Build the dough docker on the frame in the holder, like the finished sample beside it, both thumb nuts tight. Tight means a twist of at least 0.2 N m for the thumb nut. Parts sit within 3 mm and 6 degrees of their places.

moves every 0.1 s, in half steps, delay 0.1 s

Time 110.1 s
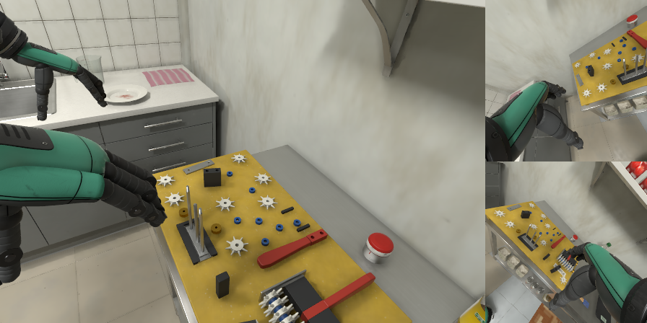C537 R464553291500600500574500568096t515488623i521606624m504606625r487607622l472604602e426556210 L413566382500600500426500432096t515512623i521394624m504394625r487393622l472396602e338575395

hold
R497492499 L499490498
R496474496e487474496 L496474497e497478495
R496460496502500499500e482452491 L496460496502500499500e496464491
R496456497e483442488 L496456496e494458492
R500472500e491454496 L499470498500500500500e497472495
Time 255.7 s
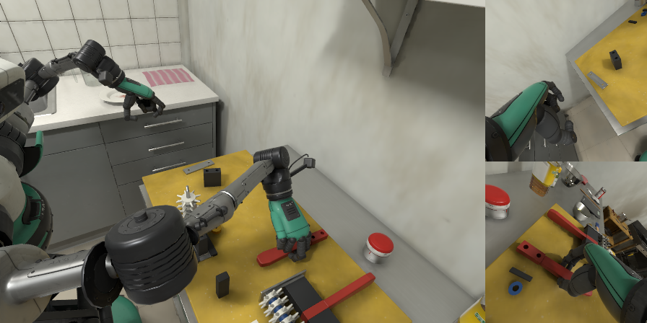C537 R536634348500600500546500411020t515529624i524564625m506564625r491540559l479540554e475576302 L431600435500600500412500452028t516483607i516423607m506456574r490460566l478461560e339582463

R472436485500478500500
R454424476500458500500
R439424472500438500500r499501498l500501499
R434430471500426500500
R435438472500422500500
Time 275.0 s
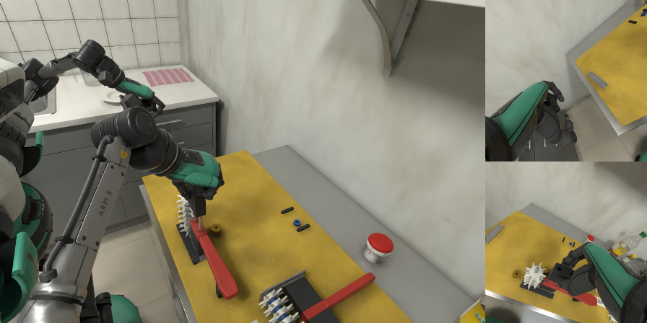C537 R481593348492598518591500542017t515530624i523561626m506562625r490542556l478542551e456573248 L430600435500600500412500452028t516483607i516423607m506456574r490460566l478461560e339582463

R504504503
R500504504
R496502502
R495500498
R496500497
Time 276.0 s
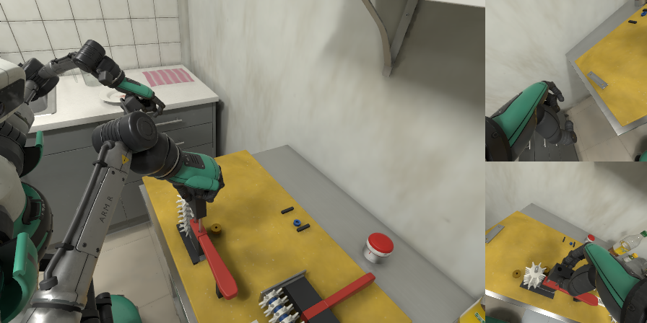C537 R482594348491598518591500542017t515530624i523561626m506562625r490542556l478542551e456574247 L430600435500600500412500452028t516483607i516423607m506456574r490460566l478461560e339582463

R499502503
R498502501
hold
hold
R500516500
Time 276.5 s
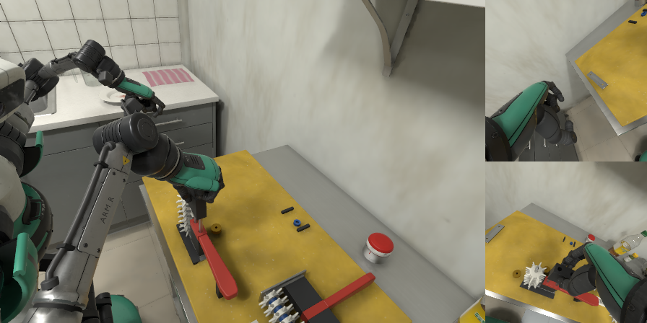C537 R482594348491598518591500542017t515530624i523561626m506562625r490542556l478542551e456574247 L430600435500600500412500452028t516483607i516423607m506456574r490460566l478461560e339582463

R500532500
R500540500
R502540499
R500536500
R500530500
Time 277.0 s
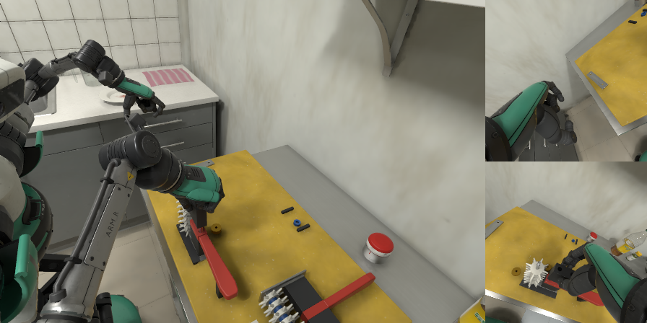C537 R482602348491598518591500542017t515530624i523561626m506562625r490542556l478542551e456578246 L430600435500600500412500452028t516483607i516423607m506456574r490460566l478461560e339582463

R500520500
R500512500
hold
R500502500
hold
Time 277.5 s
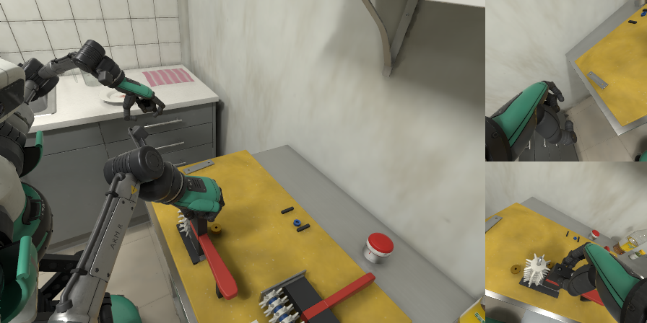C537 R482607348491598518591500542017t515530624i523561626m506562625r490542556l478542551e456580245 L430600435500600500412500452028t516483607i516423607m506456574r490460566l478461560e339582463

hold
Rt502517495i499490497m500493497r500501500
R500500500500498500500t501506499i500497499m500498499
Rt500499500i500501500m500501500r500499500
R499498498501502502500t500499500i499501500m500501500r500499500
R499486498t500499500i499502500m500502500
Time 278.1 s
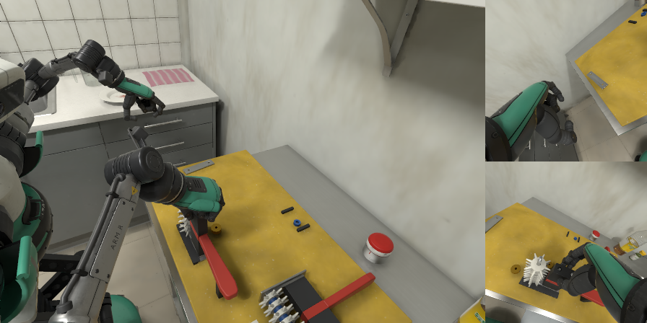C537 R482607348491598518590500543019t515529625i524562626m506563625r490542556l478542551e456580245 L430600435500600500412500452028t516483607i516423607m506456574r490460566l478461560e339582463

R499476498500500500500t500498500i500502500m500502500
R497480499t500495500i500507500m500505500r500500501l500499501
Rt500493499i500509499m500507500r500498503l501498503
R500498500t500495499r500499505l501498505
Rt500498500
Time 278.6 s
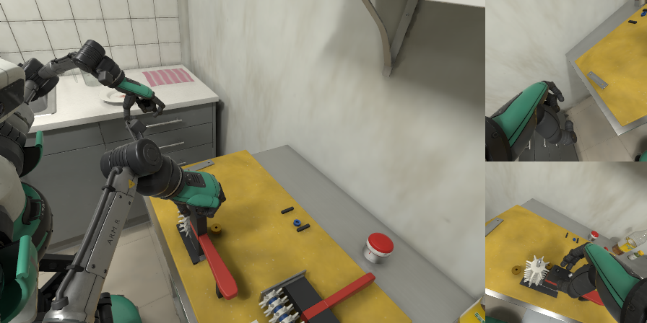C537 R481604348491598518591500542031t515523625i523569626m506569625r490541558l478540552e456579245 L430600435500600500412500452028t516483607i516423607m506456574r490460566l478461560e339582463

Rr500499503
Rt501497501i500505501m500497498r500500502l500500502
Rt500487502i497516503m499483487r500500502
Rt500476500i495526500m499474469r500500502l500500502
Rt500473498i494525497m500478461r500500502
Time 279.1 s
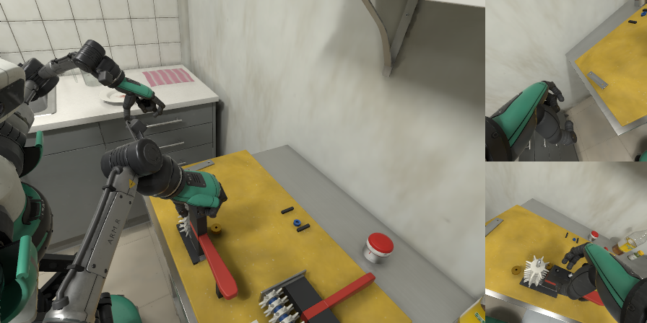C537 R482604348491598518591500542041t515516625i523580627m506565621r490540563l479539557e456579245 L430600435500600500412500452028t516483607i516423607m506456574r490460566l478461560e339582463

Rt501480497i495516496m500486464r500500502l500500502
Rm501493480
Rm501498493r500500501
Rt500499500m501499496
R504496503t499502501i499497501
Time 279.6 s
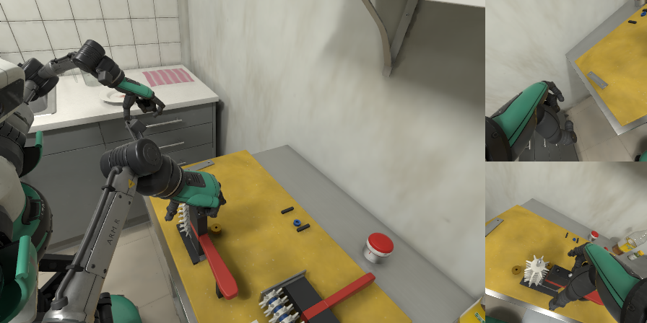C537 R481604348491598518591500543071t516488623i516605624m506543578r490540566l478539560e456579245 L430600435500600500412500452028t516483607i516423607m506456574r490460566l478461560e339582463

R516480505t499508501i499492501
R533464508t500512501i500488501e505476515
R565468519t500512500i500488497
R595486528500498500500t500510497i500489491
R615512536500496500500t500511490i501488483
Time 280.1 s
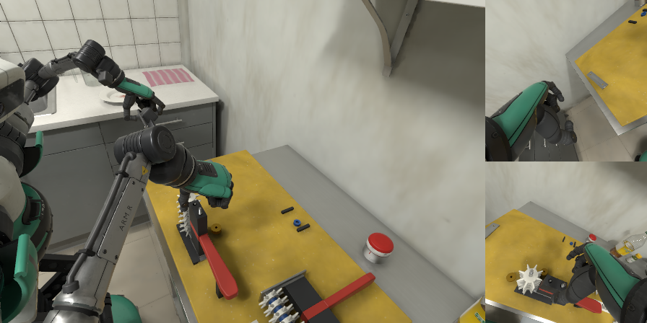C537 R489598350491598518591501542052t515500624i515591625m507543575r490540566l478539560e457575249 L430600435500600500412500452028t516483607i516423607m506456574r490460566l478461560e339582463

R623532539t500512483i501489486e533490553
R617552537501498497500i501490492e533498553
R609566535500496496500t501510492i501491498e533508553
R600578530t502510498i501495500e533518553
R594586527501498497500t500502499i500497499m500500499e530522550
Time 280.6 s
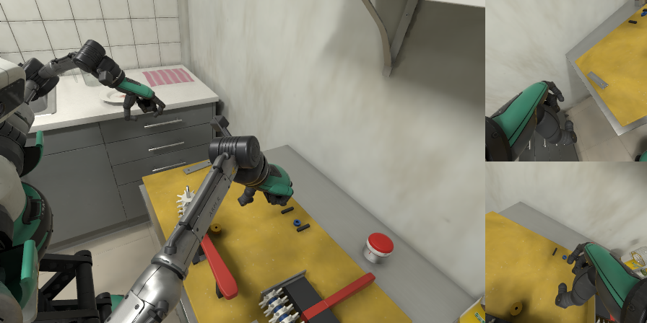C537 R519607359490598517589501546026t516517607i517572608m507543575r490540566l478539560e466573263 L430600435500600500412500452028t516483607i516423607m506456574r490460566l478461560e339582463

R583588523501498497500t500508497i501490496m500500497r500501498l501500498e526524547
R571584520t500500499i500499500m500501500r500500501l501500500
R552568514t501501500m500500501r500500501
R535548507501500497500t500500501l500500501
R520530504t500501501
